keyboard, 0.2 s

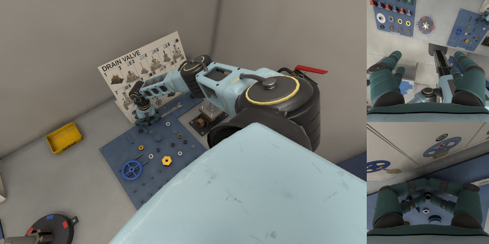R -173 733 460, 0 100 0, 94 0 34, 0, tips 19 -7 108, 19 7 108, -19 12 108, -19 -12 108. L -416 90 -51, 0 100 0, 61 0 79, 100, tips 19 58 131, 19 -58 131, -19 -58 131, -19 58 131. Base. Head -52 58. Camera 731, 0 85 53, 100 0 0

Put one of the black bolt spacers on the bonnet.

R> r2 L> x1
